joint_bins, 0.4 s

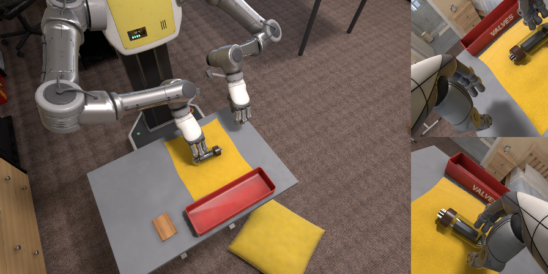R joints 84 36 -93 113 -138 78 -73, 529 -20 68, 1 1 -100, 100 0 1, 44, tips 14 21 134, 25 81 136, 7 82 135, -11 81 131. L joints 22 46 -50 140 14 -91 63, 486 174 75, 0 0 -100, -99 14 -1, 42, tips 14 -22 134, 25 -80 135, 6 -80 135, -11 -80 131. Torso joints 711. Base. Camera 990 -197 891, -49 23 -84, 48 88 -4

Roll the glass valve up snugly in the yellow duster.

116 150 112 172 99 129 137 100 129 129 128 128 125 128 128 127 128 128 128 128 128 103 99 120 97 117 138 101 128 128 128 128 128 128 128 128 128 128 128 128 127 128 128 128
